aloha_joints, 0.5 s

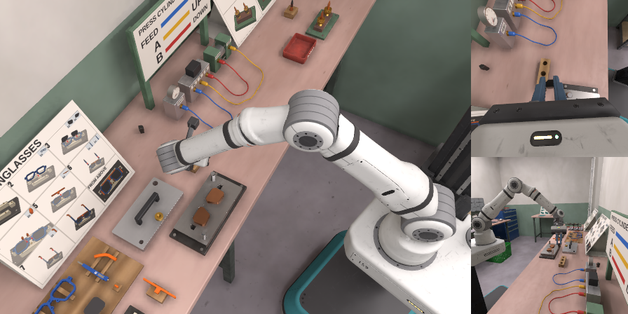R joints 59 44 88 -46 61 -57, 249 -583 127, -57 -29 -77, -45 89 0, 15. Torso joints 488. Base. Camera 692 -7 1177, -40 -38 -83, -69 73 0
[1.025, 0.772, 1.531, -0.807, 1.070, -1.001, 0.14, 0.488, 0.000, 0.000, 0.000]

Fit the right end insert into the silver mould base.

[0.917, 0.793, 1.669, -0.777, 1.180, -0.686, 0.06, 0.488, 0.000, 0.000, 0.000]
